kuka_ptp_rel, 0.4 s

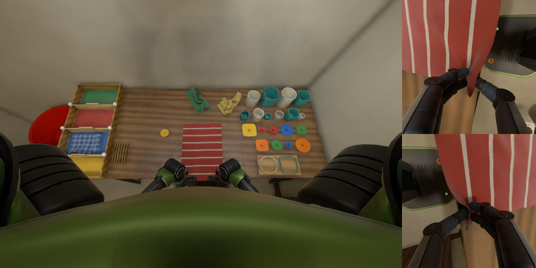R joints -37 -30 101 18 -86 31, 202 -105 23, 30 10 -95, 95 -2 30, 0, tips 0 -8 146, 12 9 147, -12 8 147. L joints -40 -30 101 19 -86 34, 201 94 26, 29 -10 -95, -96 -2 -29, 0, tips 0 8 146, 12 -8 147, -12 -9 147. Torso joints 806. Base. Head 0 69. Camera 86 0 986, 36 0 -93, 0 -100 0

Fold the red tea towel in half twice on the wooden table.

R: PTP_REL {A1 -0.96, A2 -0.33, A3 -0.06, A4 0.27, A5 0.65, A6 0.75}
R: SET_thumb({thumb_x 0.0, thumb_y -0.1, thumb_z -0.1})
R: SET_index({index_x 0.0, index_y -5.7, index_z 0.2})
R: SET_middle({middle_x 0.0, middle_y -5.8, middle_z 0.1})
L: PTP_REL {A1 -0.97, A2 -0.27, A3 -0.27, A4 0.27, A5 0.81, A6 0.70}
L: SET_thumb({thumb_x 0.0, thumb_y -3.1, thumb_z 0.2})
L: SET_index({index_x 0.0, index_y 5.3, index_z 0.3})
L: SET_middle({middle_x 0.0, middle_y 5.9, middle_z 0.1})
